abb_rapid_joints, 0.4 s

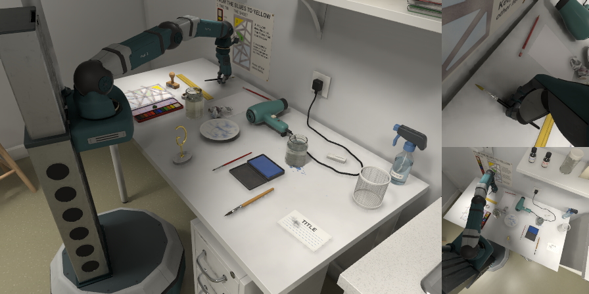R joints -31 76 31 81 117, 639 374 18, -12 55 -83, -1 -83 -55, 3, tips 15 37 124, 24 54 126, 7 55 125. Torso joints 528. Base. Camera 25 -1052 717, 33 75 -58, 92 -40 1
MoveAbsJ [-30.9,75.6,30.7,80.7,117.2], vmax, fine, tool0;
g_MoveTo 2.9;
Set_thumb [15.4,36.8,124.1];
Set_index [23.9,54.0,125.8];
Set_middle [6.6,55.4,125.2];
Set_torso [527.9];
Set_base [0.0,0.0,0.0];

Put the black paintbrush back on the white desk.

MoveAbsJ [-30.9,75.6,30.8,80.7,117.1], vmax, fine, tool0;
g_MoveTo 7.3;
Set_thumb [15.2,33.5,124.1];
Set_index [23.5,57.5,126.0];
Set_middle [6.9,58.6,125.3];
Set_base [0.1,0.0,0.0];
